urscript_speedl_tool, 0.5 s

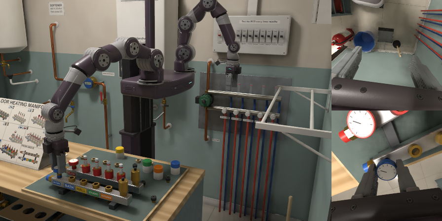R -411 542 1070, 0 100 0, 77 0 -64, 38. L 377 351 1712, 0 100 0, 50 0 87, 94. Base. Camera 1505, 0 28 96, 100 0 0

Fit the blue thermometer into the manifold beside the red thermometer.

speedl(in_tool([-0.001, 0.002, 0.013, 0.00, 0.00, 0.00]), a=5) # right
rq_move(178) # right
speedl(in_tool([0.000, 0.000, 0.000, 0.00, 0.00, 0.00]), a=5) # left
rq_move(0) # left
set_base([0.000, 0.000, 0.000])
